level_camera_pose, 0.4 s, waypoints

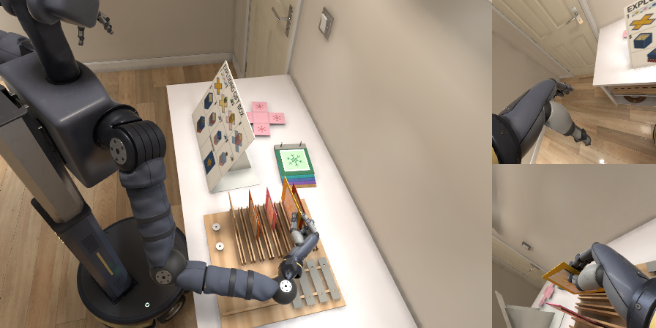R 211 857 498, -23 0 97, 97 -6 23, 0, tips 15 39 124, 23 52 126, 5 53 125, -10 42 56, -22 42 51. L -501 660 1096, 0 100 0, -66 0 -75, 96, tips 15 12 123, 21 -106 124, 4 -106 125, -13 -107 122, -28 -104 102. Base. Camera 1002, 5 78 63, 100 -6 0
R553714374477500597597494523000t500500500i500500500m500500500r500500500l500500500 L375665524500600500434500425096t500500500i500500500m500500500r500500500l500500500 B500500500

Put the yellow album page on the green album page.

R553689374477500597597494523000t503523490i497488495m500490495r500499501l501499500
